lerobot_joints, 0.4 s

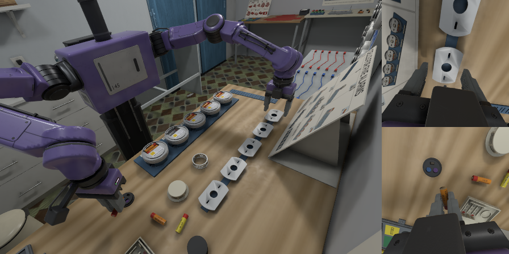R joints 135 51 31 103 -45 -78 -71, 500 -319 79, 0 -1 -100, 81 58 0, 13. L joints 104 31 47 51 -32 -85 -54, 650 346 43, 0 0 -100, -100 -2 0, 70. Torso joints 731. Base. Camera 829 -316 485, -58 53 -62, 74 66 -13
{"right_j1.pos": 134.8, "right_j2.pos": 51.3, "right_j3.pos": 31.3, "right_j4.pos": 103.1, "right_j5.pos": -45.4, "right_j6.pos": -77.8, "right_j7.pos": -70.7, "right_grip.pos": 14, "left_j1.pos": 104.0, "left_j2.pos": 30.8, "left_j3.pos": 46.8, "left_j4.pos": 50.6, "left_j5.pos": -31.7, "left_j6.pos": -85.3, "left_j7.pos": -54.4, "left_grip.pos": 75, "t1.pos": 731.3, "forward.pos": 0.0, "left.pos": 0.0, "turn_left.pos": 0.0}

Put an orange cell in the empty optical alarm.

{"right_j1.pos": 136.0, "right_j2.pos": 42.6, "right_j3.pos": 33.4, "right_j4.pos": 112.2, "right_j5.pos": -45.1, "right_j6.pos": -71.6, "right_j7.pos": -50.4, "right_grip.pos": 8, "left_j1.pos": 104.0, "left_j2.pos": 30.8, "left_j3.pos": 46.9, "left_j4.pos": 50.5, "left_j5.pos": -31.7, "left_j6.pos": -85.3, "left_j7.pos": -54.5, "left_grip.pos": 75, "t1.pos": 731.1, "forward.pos": 0.0, "left.pos": 0.0, "turn_left.pos": 0.0}
